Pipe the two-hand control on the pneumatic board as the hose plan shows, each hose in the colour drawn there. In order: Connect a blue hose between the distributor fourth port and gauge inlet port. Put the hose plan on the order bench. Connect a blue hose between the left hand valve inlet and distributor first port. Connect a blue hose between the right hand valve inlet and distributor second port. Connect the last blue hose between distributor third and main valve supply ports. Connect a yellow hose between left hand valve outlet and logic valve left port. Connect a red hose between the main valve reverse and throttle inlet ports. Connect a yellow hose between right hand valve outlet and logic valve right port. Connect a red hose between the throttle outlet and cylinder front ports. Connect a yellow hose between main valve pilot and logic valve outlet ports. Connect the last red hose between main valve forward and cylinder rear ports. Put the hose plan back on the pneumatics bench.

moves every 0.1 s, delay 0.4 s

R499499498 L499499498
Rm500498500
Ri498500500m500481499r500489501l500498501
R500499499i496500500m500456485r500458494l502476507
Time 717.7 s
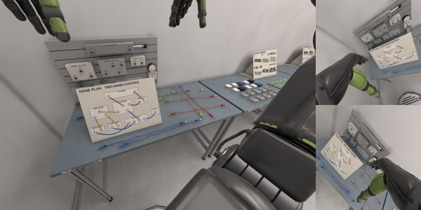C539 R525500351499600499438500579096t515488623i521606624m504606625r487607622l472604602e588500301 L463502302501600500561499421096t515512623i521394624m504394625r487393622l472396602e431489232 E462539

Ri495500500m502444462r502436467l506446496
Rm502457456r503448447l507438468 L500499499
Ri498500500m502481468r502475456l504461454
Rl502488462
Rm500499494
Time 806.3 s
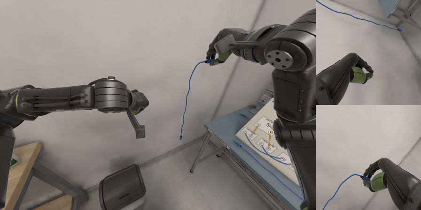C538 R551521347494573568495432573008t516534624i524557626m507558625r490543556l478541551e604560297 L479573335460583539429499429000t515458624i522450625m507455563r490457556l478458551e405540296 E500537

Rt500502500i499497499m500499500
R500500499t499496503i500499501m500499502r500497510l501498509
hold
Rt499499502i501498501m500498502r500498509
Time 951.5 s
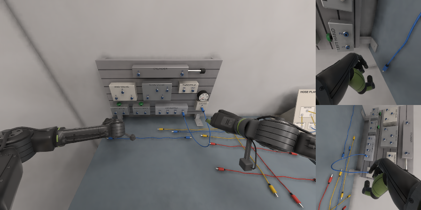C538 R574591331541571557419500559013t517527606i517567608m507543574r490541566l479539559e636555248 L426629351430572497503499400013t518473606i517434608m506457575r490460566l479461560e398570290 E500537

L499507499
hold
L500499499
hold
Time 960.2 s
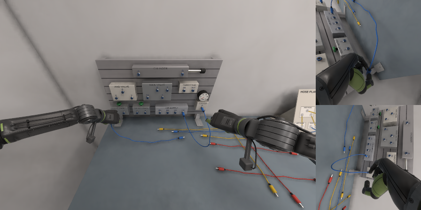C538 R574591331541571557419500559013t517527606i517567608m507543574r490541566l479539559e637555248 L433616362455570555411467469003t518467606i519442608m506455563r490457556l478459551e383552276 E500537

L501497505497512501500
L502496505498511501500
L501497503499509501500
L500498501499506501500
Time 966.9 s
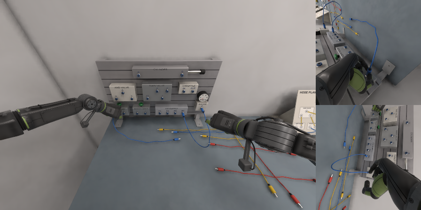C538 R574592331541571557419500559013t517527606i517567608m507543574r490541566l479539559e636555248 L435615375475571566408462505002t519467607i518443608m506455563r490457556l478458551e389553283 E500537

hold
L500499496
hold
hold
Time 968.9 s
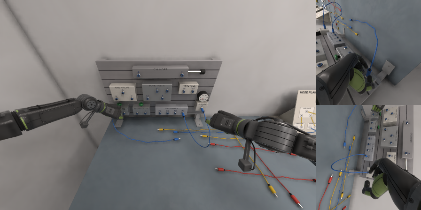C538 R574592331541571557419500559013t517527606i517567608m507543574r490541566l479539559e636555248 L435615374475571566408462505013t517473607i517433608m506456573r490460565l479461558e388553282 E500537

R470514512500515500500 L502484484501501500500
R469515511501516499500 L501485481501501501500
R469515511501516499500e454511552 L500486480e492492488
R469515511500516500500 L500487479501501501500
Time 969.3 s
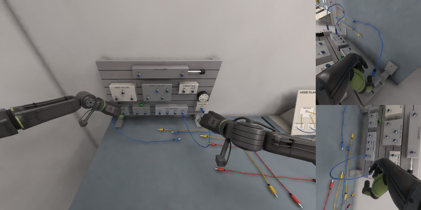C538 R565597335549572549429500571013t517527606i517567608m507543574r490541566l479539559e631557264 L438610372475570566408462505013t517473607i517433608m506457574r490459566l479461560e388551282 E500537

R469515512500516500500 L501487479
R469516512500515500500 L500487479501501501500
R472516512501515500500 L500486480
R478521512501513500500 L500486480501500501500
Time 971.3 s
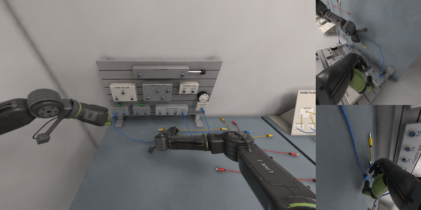C538 R536645351569571511484500599013t517527606i517567608m507543574r490541566l479539559e577587303 L438587339475565572410457507013t517473607i517433608m506457574r490459566l479461560e375547256 E500537

hold
R502499499 L502498499
L502499498e501496500
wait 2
R501499499
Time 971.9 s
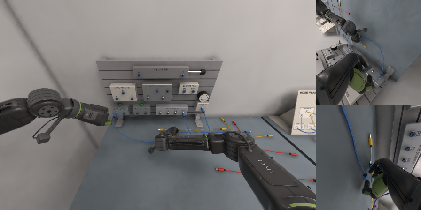C538 R536645351569572511484500599013t517527606i517567608m507543574r490541566l479539559e577587303 L438587339475565572410457507013t517473607i517433608m506457574r490459566l479461560e375547256 E500537

R500501499
R500502498
R501502499
R501502499
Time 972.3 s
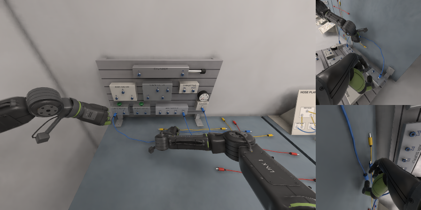C538 R536645351569572511484500599013t517527606i517567608m507543574r490541566l479539559e577586303 L438586339475565572410457507013t517473607i517433608m506457574r490459566l479461560e375545256 E500537

R501503499
R501503499
R501502499e497498500
R500501499
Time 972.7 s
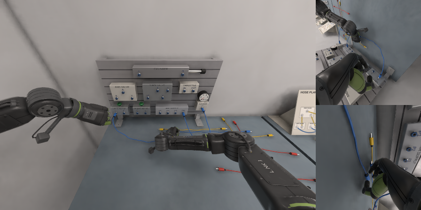C538 R536646351569571511484500599013t517527606i517567608m507543574r490541566l479539559e577587302 L438587339475565572410457507013t517473607i517433608m506457574r490459566l479461560e375545256 E500537

hold
hold
R501499499 L501498499
hold
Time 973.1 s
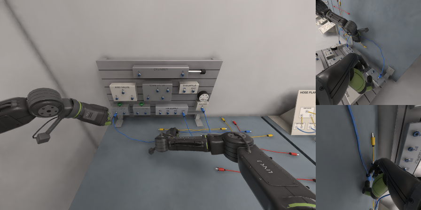C538 R536648351569572511484500599013t517527606i517567608m507543574r490541566l479539559e577588302 L438587339475565572410457507013t517473607i517433608m506457574r490459566l479461560e375546256 E500537

Rt501500500
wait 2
Rt501500501i500499501
Rt501505500i501495500
R501500499
Ri501495500
Rt500502500i500495500
Ri500495500
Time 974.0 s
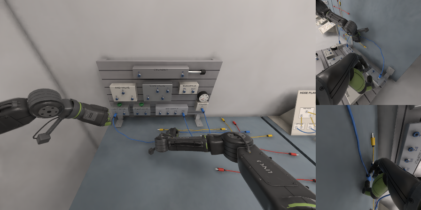C538 R536648351569572511484500599012t517527606i517566608m507543574r490541566l479539559e577588302 L438587339475565572410457507013t517473607i517433608m506457574r490459566l479461560e375545256 E500537

Rt500498500i500495500
Rt500496500i501495500
Rt500501499i500499499r500500499
Rt501505498i501497498m500500498r500500497l500500498
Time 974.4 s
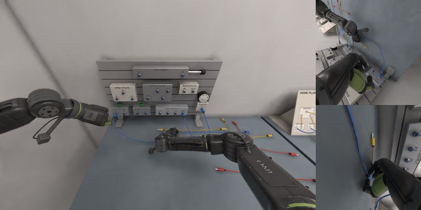C538 R536648351569572511484500599005t518532606i518561608m507543574r490541566l479539559e577588302 L438587339475565572410457507013t517473607i517433608m506457574r490459566l479461560e375545256 E500537

R501498499t501510497i501494496m500500497
R501494499t501509497i502492496r500500497l500500497
R501491499t500507498i501492497m500500497r500500497
R501490499t500504498i501495498m500500497l501500498
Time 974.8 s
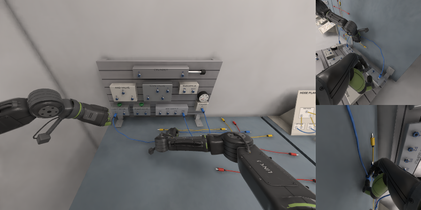C538 R536648351569572511484500599005t517531606i518558607m507543574r490541566l479539559e576587302 L438587339475565572410457507013t517473607i517433608m506457574r490459566l479461560e375545256 E500537

R501490499t500503499i500496498m500500497r500500497l501501498
R501490499t500503498m500500497r500500497l500501498
R501491499m500500497l500500498
Rm500500497r499500497l500500498
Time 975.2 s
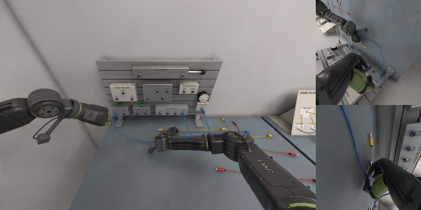C538 R536646351569572511484500599002t518533606i519558608m507543571r490541563l479539556e577587302 L438587339475565572410457507013t517473607i517433608m506457574r490459566l479461560e375545256 E500537

hold
Rm500501498r499501498l500501499
hold
R500497500500498499500
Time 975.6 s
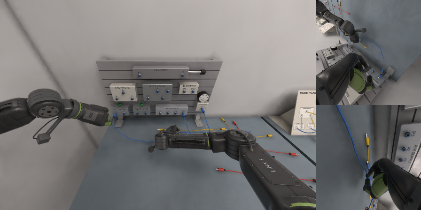C538 R536642351569572511484500599002t518533606i518558608m507544567r491541559l479540554e578585303 L438587339475565572410457507013t517473607i517433608m506457574r490459566l479461560e375545256 E500537

R498492500499496499500
R496485500498494500500r500502499
R495480501497491500500
R493478502497489499500
R491479502497488499500
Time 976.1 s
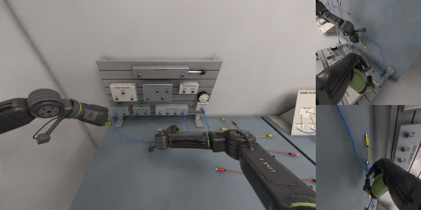C538 R535641351569571512482501598003t518533606i518558608m507545564r490541557l479541552e578585303 L438587339475565572410457507013t517473607i517433608m506457574r490459566l479461560e375545256 E500537

R491482501498487499500e504484504
R491487502498486499500
R491489502498487499500
R491490502498487499500
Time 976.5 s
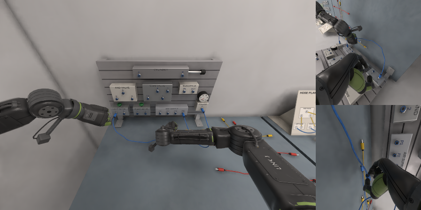C538 R533635352568571518471504595003t518533606i518558608m507545564r490543557l479541552e580580304 L438587339475565572410457507013t517473607i517433608m506457574r490459566l479461560e375545256 E500537

R490490501498486499500
R490490502498486498500
R490490502498487498500
R491490502498487499500
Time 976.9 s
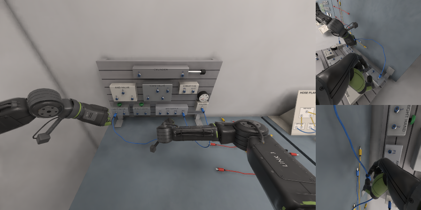C538 R528628354564570530451508587003t518533606i518558608m507545564r490543557l479541552e582574305 L438587339475565572410457507013t517473607i517433608m506457574r490459566l479461560e375545256 E500537

R491489502498486499500
R491489502498486499500
R491489502498487499500e505488500
R491489502498487499500
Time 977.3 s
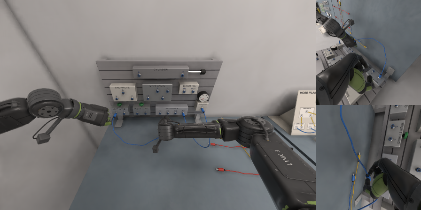C538 R523624356559570540435513574003t518533606i518558608m507545564r490543557l479541552e584571306 L438587339475565572410457507013t517473607i517433608m506457574r490459566l479461560e375545256 E500537

R492491503498486499500
R493493504498486499500
R494494504498487499500
R495495504498487499500
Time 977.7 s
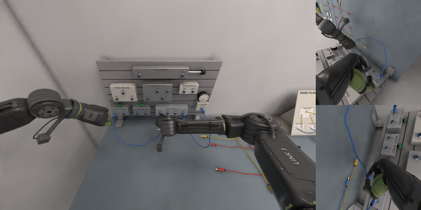C538 R518620357552570549421516559003t518533606i518558608m507545564r490543557l479541552e586567306 L438588339475565572410457507013t517473607i517433608m506457574r490459566l479461560e375546256 E500537

R495496505497486499500
R495497506497486499500
R495497506497487499500t499503498i501495497l500501499
R496497506497487499500t499504498i501494497m500500499
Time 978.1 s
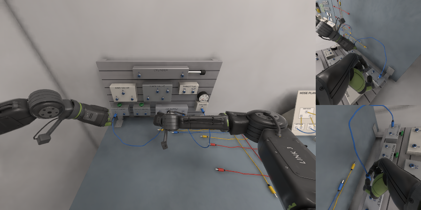C538 R514618360542571557411520542003t518533606i518558608m507545564r490543557l479541552e588564305 L438588339475565572410457507013t517473607i517433608m506457574r490459566l479461560e375546256 E500537

R495496505497486499500t499502498i501495497e499489501
R496497505497487499500t499503498i501494497
R495496506498487499500i501495497
R496497505498488500500
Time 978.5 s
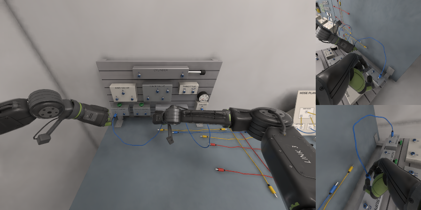C538 R512617362533572561406523525003t518533606i518558608m507545564r490543557l478541552e589561305 L438588339475565572410457507013t517473607i517433608m506457574r490459566l479461560e375545256 E500537

R496496504498490500500
R498497502499493499500
R499498501499496500500
R500499500499498500500
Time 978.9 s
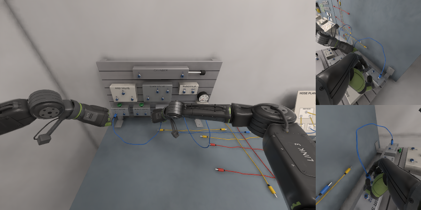C538 R508617366521574564403525502003t517533606i518558608m507544563r490543556l478542551e589557305 L438588339475565572410457507013t517473607i517433608m506457574r490459566l479461560e375546256 E500537

R501499499500499500500
hold
hold
hold
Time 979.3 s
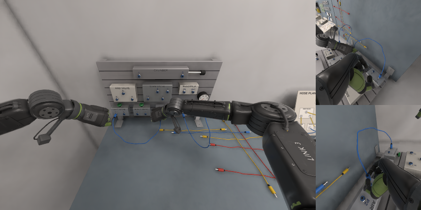C538 R507616367516576564404526493003t517534606i518558608m507544563r490543556l478542551e588556306 L438588338475565572410457507013t517473607i517433608m506457574r490459566l479461560e375546255 E500537

hold
R501499500
R501500501500501500500
R501500503500502500500
R501500504
R502500505501502500500
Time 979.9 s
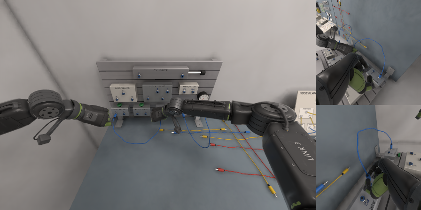C538 R507616367515575564404526493003t517534606i518558608m507544563r490543556l478542551e588556306 L438588338475565572410457507013t517473607i517433608m506457574r490459566l479461560e375546255 E500537

R502500504501502500500
R502499503
R502499502500501500500
R501499501
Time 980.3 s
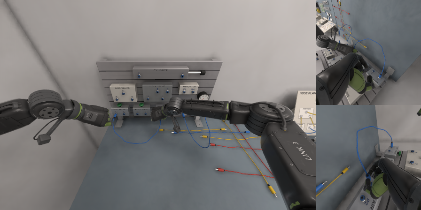C538 R507616369517575563404526495003t517534606i518558608m507544563r490543556l478542551e587556306 L438588338475565572410457507013t517473607i517433608m506457574r490459566l479461560e375546255 E500537

R501499501
R501498501
R501498502
R500499502
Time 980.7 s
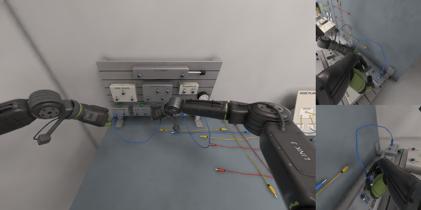C538 R508617371518575563404526497003t517534606i518558608m507544563r490543556l478542551e586557306 L438588338475565572410457507013t517473607i517433608m506457574r490459566l479461560e375546255 E500537

R500499501
R501499501
R501499502
R501499503
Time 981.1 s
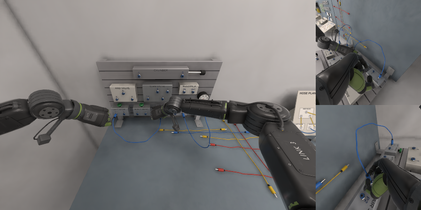C538 R508617372518575563404526497003t517534606i518558608m507544563r490543556l478542551e586557307 L438588338475565572410457507013t517473607i517433608m506457574r490459566l479461560e375546255 E500537

Rt500504498i501494497
R501499499t500505498i501493497
Rt500506497i502492496
hold
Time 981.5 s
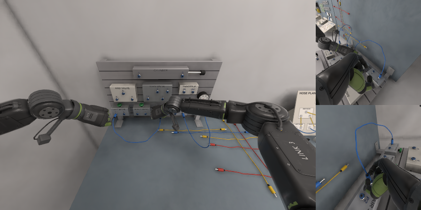C538 R507617373518575563404526497003t517533606i518558608m507544563r490543556l478542551e585557307 L438588339475565572410457507013t517473607i517433608m506457574r490459566l479461560e375546256 E500537

hold
Rr500500499
hold
Ri500493496m500501499
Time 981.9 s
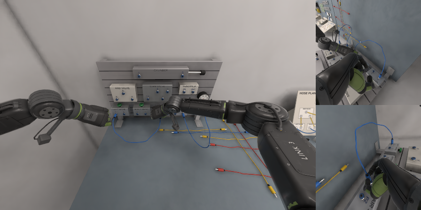C538 R507617373518575563404526497003t517533606i518558608m507544563r490543556l478542551e585557307 L438588339475565572410457507013t517473607i517433608m506457574r490459566l479461560e375546256 E500537

R501499500
Rt500507496i501492495
R501498502t501508496i502491495
Rt501510495i502489494
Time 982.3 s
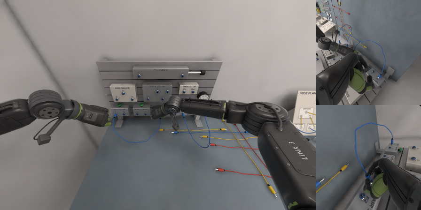C538 R507617373518575563404526497002t517533606i519558608m507545563r490543556l478542551e585557307 L438588338475565572410457507013t517473607i517433608m506457574r490459566l479461560e375546256 E500537

R501499503t500512494i502488493
R501499503t501514492i503486491
Rt501516491i503485491
R502498503t501517489i504483489
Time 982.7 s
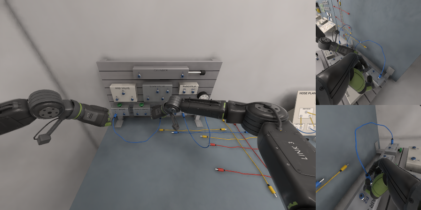C538 R507617373518575563404526497003t518533606i519558607m507545562r490543556l478542551e585557307 L438588339475565572410457507013t517473607i517433608m506457574r490459566l479461560e375546256 E500537

R502499504
hold
R502499504
R502499505
